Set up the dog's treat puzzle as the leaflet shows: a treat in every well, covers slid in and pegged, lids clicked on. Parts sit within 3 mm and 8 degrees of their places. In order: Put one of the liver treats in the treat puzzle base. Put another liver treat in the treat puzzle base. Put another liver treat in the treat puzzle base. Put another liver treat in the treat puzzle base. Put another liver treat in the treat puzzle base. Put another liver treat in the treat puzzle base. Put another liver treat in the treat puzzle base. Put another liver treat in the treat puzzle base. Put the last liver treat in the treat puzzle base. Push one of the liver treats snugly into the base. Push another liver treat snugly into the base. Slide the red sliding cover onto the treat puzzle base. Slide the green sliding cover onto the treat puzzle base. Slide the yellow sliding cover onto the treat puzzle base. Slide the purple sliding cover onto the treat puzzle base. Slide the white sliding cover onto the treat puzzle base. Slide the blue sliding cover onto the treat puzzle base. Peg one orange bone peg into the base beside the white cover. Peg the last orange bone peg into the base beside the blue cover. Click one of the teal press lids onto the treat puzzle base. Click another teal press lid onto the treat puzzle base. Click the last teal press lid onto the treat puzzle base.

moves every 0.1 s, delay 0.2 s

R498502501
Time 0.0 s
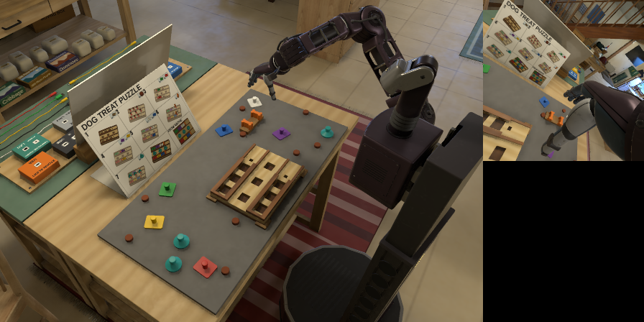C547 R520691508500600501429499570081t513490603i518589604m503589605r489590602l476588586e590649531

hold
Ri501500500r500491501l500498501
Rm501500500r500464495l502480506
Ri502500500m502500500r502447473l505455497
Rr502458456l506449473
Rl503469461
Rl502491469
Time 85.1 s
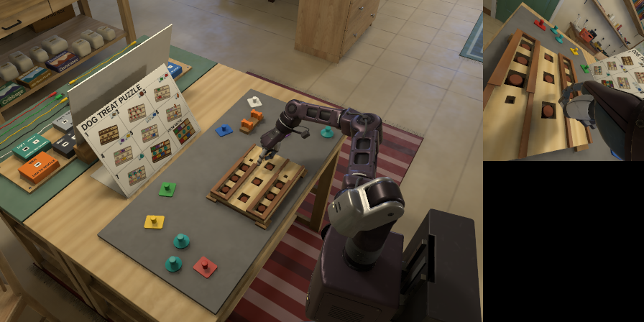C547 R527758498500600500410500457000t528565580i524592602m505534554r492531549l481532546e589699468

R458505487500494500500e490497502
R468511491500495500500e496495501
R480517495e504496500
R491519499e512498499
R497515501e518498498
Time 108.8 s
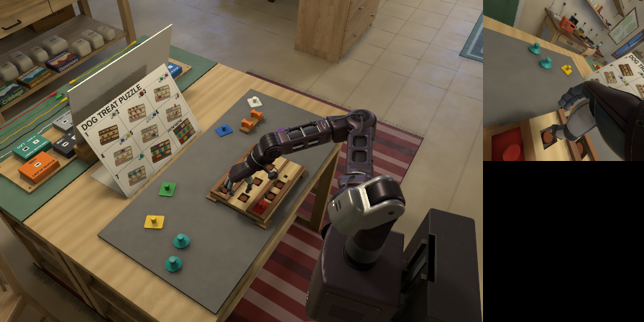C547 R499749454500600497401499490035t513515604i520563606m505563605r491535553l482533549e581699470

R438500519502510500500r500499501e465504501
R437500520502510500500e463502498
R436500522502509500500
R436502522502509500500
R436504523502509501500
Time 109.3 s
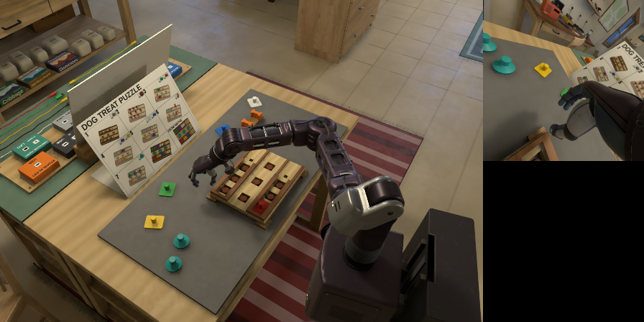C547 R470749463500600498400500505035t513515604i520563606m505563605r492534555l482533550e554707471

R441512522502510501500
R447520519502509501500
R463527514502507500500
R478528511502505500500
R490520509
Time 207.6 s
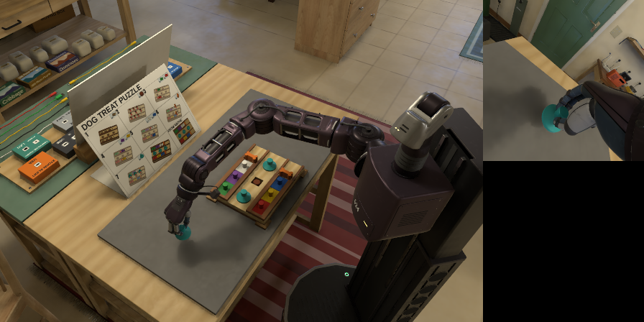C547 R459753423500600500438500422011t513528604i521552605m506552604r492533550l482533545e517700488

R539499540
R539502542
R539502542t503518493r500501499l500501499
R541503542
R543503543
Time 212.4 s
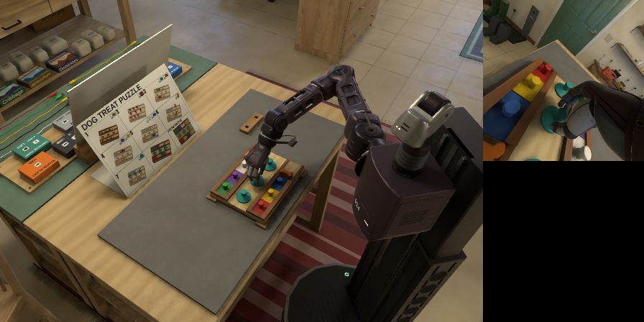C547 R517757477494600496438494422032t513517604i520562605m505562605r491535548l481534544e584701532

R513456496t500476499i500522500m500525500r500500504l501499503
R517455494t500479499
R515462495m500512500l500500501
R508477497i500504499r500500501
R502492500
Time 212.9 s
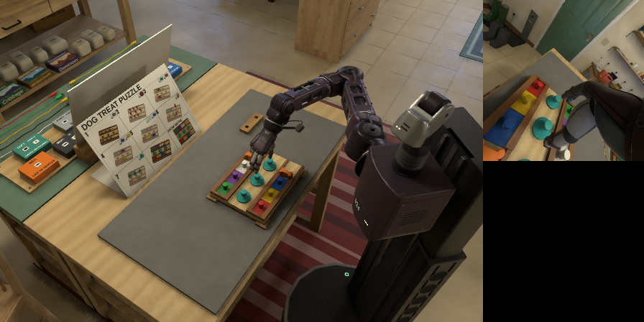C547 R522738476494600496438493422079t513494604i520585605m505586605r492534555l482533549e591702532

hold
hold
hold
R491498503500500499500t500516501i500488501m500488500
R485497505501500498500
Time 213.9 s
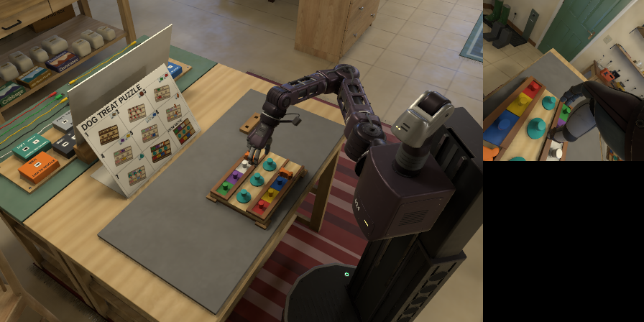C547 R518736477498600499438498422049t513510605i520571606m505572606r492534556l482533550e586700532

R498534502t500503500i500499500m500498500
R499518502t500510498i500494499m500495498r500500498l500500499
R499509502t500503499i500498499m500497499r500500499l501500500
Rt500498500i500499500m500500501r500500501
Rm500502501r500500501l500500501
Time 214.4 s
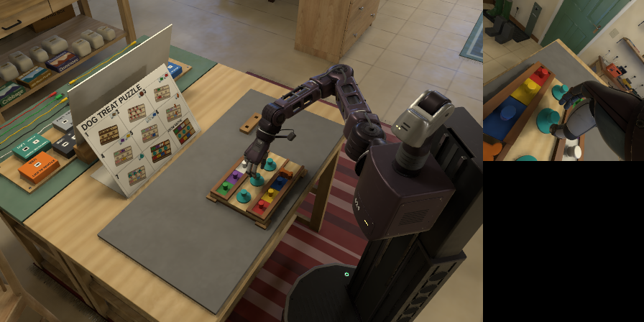C547 R517752477500600500438500422033t513518604i520564605m505564604r492534555l482533549e582701532

hold
R498503501
R498506501
R498510501
R498513501
R498514501
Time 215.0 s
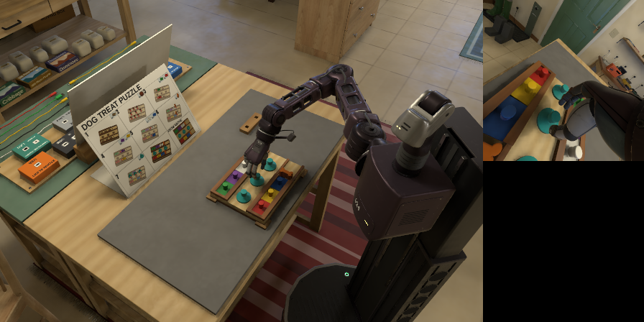C547 R517752477500600500438500422038t513514604i520564605m505565605r492534555l482533550e582700532

R498513502
R498510502t500512500i500488500m500488500
R499508502
R498505501t500512500i500488500m500487500
Rt500504500m500494500
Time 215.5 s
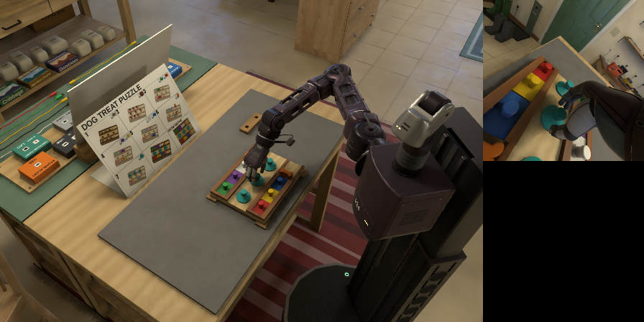C547 R517758477500600500438501422033t513516604i520562606m505562606r492534555l482533550e581700532

Rt499500500i500499500m500499500
R499503502t500507498i499496499m500496498r500500499l500500499
Rt501516494i499492497m499492496r500500497l501500498
Rt502522492i498488496m499489495
R499501502l501500498
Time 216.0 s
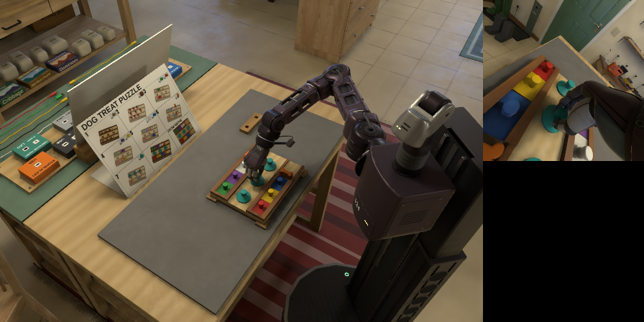C547 R517758477500600500438500422014t513525604i520551606m505552606r492534555l482533550e580700532

R499499502t503520492i498488496m500488495r500500498l501500498
R499498502r500500498
R499497502i498488495r500500498l500500498
hold
Rr500500498l500500498
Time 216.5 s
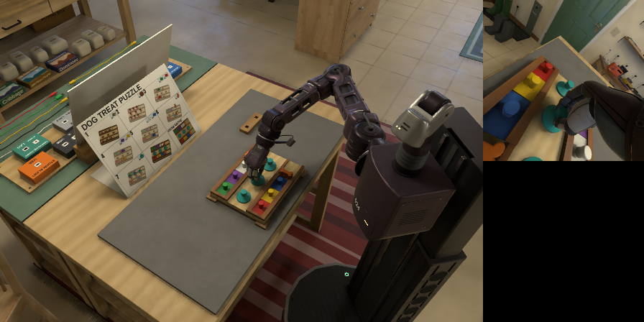C547 R517757477500600500438500422011t513527604i520551606m506551605r492534551l483533547e581700532

hold
R498502501
Rr500501498l500501499
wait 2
R498502502498500504500
R498503502497500508500r499501499l500501499
R499505502497500507500
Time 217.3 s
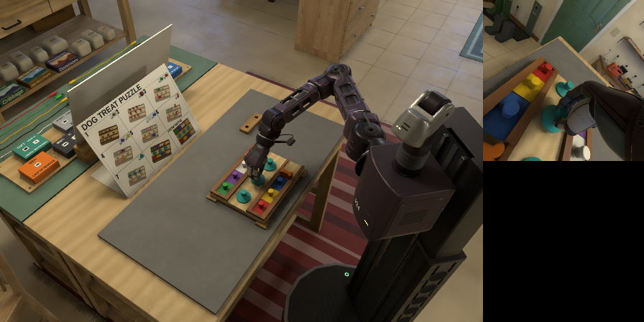C547 R517757477500600500438500422011t513527604i520550605m506551605r492534548l482534544e581700532

R499506502
R499506501
R499507502
R499507502
R498508502
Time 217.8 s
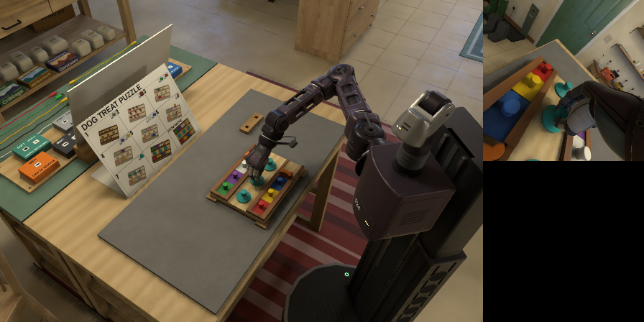C547 R517758477492600497438493422011t513527604i520550605m506551605r491535547l482535543e584701532

R498509502
R498510502
R499510502
R499509502
R499504502
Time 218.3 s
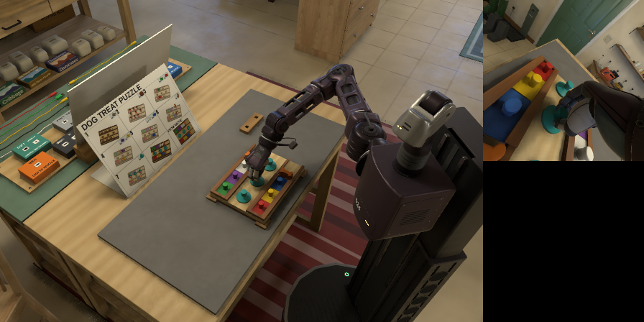C547 R517759477491600497438492422011t513526604i520549605m505550604r491535547l482535543e583700532

R499500502
R499499502
hold
hold
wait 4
Rt501511497i499494498m499494497
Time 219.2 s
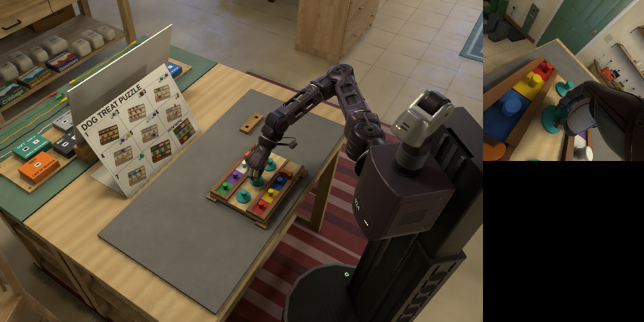C547 R517759477493600497438493422012t513526604i520550605m505550605r491535547l482535543e584700532

Rt500499500i500499500m500499500
Rt500498500i500502500m500502500
Rt500496500i500504500m501504500
R498496502t500491500i500512500m500512500r500500501l500500501e513503500
R498490502t500488500i500513500m500514499r501498503l500500503e515504500
R499482503t500493501m500509500r500499505l500499503
R500475502t500497500l501498504
R505464499t500489500i500513500m500512500r500500502l500499503
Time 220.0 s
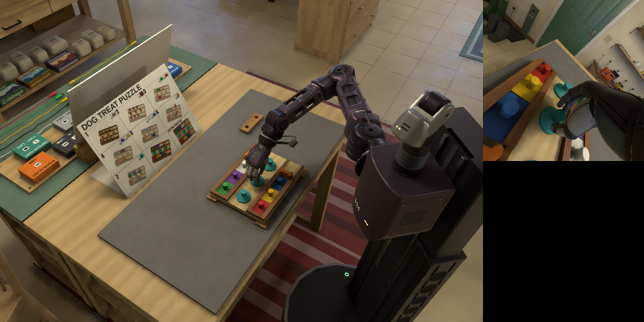C547 R517756477492600497438493422032t513516604i520561605m506562605r491535548l481535544e585701532

R511455496t500477499i500523499m500524500r500500502
R515454495t500478499i500521499m500522500l500500501
R515460495r500500502l501500501e520505499
R509475497i499504499r500500502
hold
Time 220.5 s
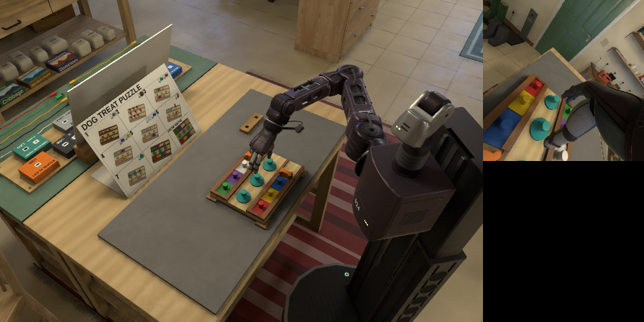C547 R521738476492600497438493422079t512494604i521586605m506586606r491534553l481533548e590701532

Rl500500501
Rr500500501
Rl500499501
hold
hold
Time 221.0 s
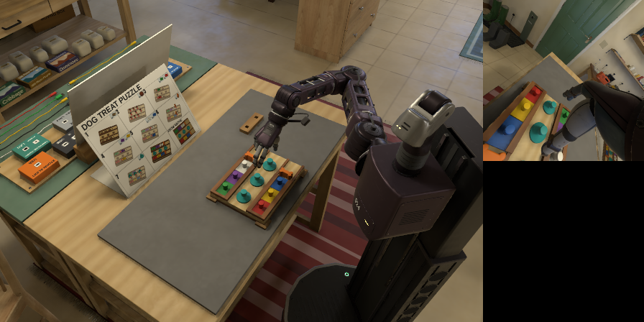C547 R524731475493600497438493422081t512490603i519588605m506589606r492534555l482533550e591702532

hold
hold
hold
hold
hold
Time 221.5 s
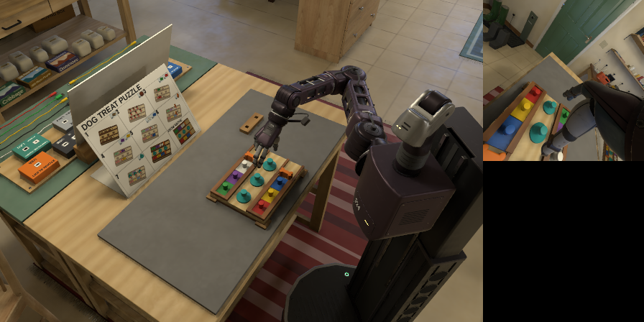C547 R524731474493600497438493422081t512489603i519588605m506589606r492534556l482533550e591702532

hold
hold
hold
hold
hold
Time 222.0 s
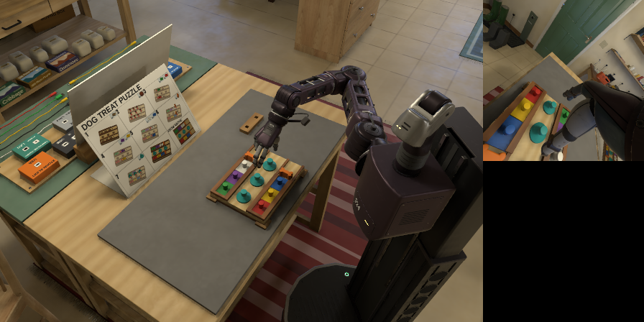C547 R524731474493600497438493422081t512489603i519588605m506589606r492534556l482532550e591702532

done
